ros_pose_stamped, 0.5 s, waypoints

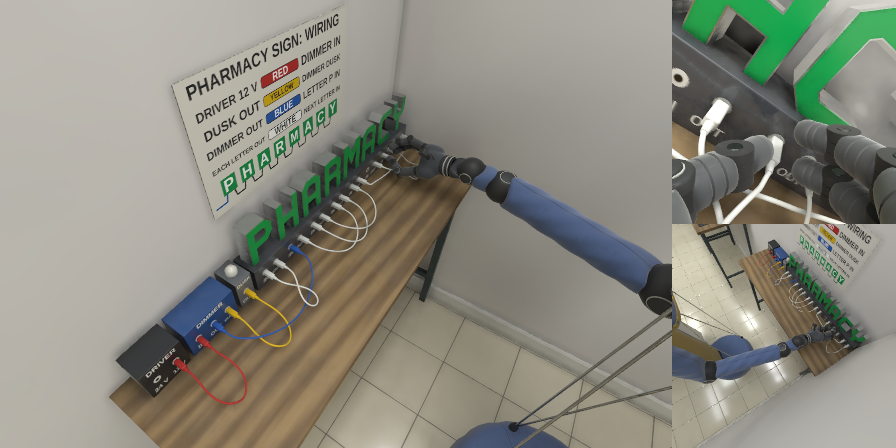R 826 -477 887, 96 -13 -25, 4 -82 57, 14, tips 0 -19 177, 15 17 178, -15 17 178. Base. Camera 427 470 1608, 38 -58 -72, -83 -56 1
pose: {position: {x: 0.8261, y: -0.4775, z: 0.8872}, orientation: {x: 0.766, y: 0.192, z: 0.569, w: 0.227}}
gripper: {position: 0.0135}
thumb: {thumb_x: 0.0000, thumb_y: -0.0192, thumb_z: 0.1766}
index: {index_x: 0.0152, index_y: 0.0166, index_z: 0.1780}
middle: {middle_x: -0.0152, middle_y: 0.0171, middle_z: 0.1780}
base: {forward: 0.0000, left: 0.0000, turn_left: 0.000}

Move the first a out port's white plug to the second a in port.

pose: {position: {x: 0.8093, y: -0.3185, z: 0.9218}, orientation: {x: 0.788, y: 0.138, z: 0.586, w: 0.131}}
gripper: {position: 0.0127}
thumb: {thumb_x: 0.0000, thumb_y: -0.0183, thumb_z: 0.1764}
index: {index_x: 0.0152, index_y: 0.0165, index_z: 0.1778}
middle: {middle_x: -0.0152, middle_y: 0.0170, middle_z: 0.1781}
